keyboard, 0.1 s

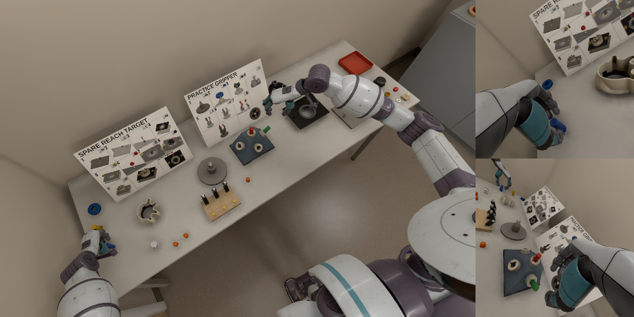R 153 936 702, -6 100 5, -98 -7 17, 45, tips 22 25 153, 33 90 154, 9 91 154. L -583 1090 141, 1 100 0, 59 -1 -81, 34, tips 21 -31 153, 33 -85 154, 9 -85 154. Base. Camera 1142, -3 90 44, 100 3 0

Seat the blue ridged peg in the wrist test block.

R> x1 L> x2 thumb 0 -2 0 middle 0 3 0
